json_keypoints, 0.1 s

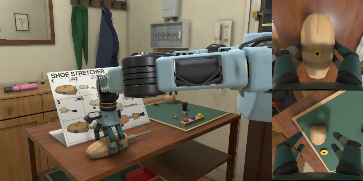R 472 -612 80, 0 0 -100, -62 79 0, 77, tips 19 -46 131, 19 47 131, -19 47 131, -19 -46 131. L 525 94 21, 0 1 -100, 87 -49 -1, 72, tips 19 44 131, 19 -44 131, -19 -43 131, -19 42 131. Base. Camera 147 790 387, 36 -91 -21, -93 -37 0
{"right": {"points": [472.9, -611.2, 200.0, 502.4, -649.9, 80.0, 442.6, -573.4, 79.9], "thumb": [19.1, -46.3, 131.1], "index": [18.6, 46.9, 130.9], "middle": [-18.6, 46.9, 131.1], "ring": [-18.6, -46.4, 131.2]}, "left": {"points": [525.6, 93.5, 141.3, 565.6, 71.9, 21.0, 485.1, 116.9, 21.5], "thumb": [18.6, 44.2, 131.1], "index": [18.6, -44.2, 131.0], "middle": [-18.6, -42.9, 131.1], "ring": [-18.6, 42.2, 130.9]}, "base": [0.0, 0.0, 0.000]}

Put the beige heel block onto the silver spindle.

{"right": {"points": [473.0, -611.5, 199.8, 502.6, -650.4, 79.9, 442.6, -573.4, 79.8], "thumb": [19.0, -46.5, 131.1], "index": [18.6, 47.5, 131.4], "middle": [-18.6, 47.4, 131.2], "ring": [-18.6, -46.8, 131.2]}, "left": {"points": [525.7, 92.7, 142.1, 559.3, 74.5, 21.9, 491.8, 112.3, 22.2], "thumb": [18.8, 29.7, 130.3], "index": [19.6, -19.3, 128.0], "middle": [-17.6, -16.9, 128.0], "ring": [-17.6, 18.1, 127.9]}, "base": [-0.1, -0.2, -0.001]}
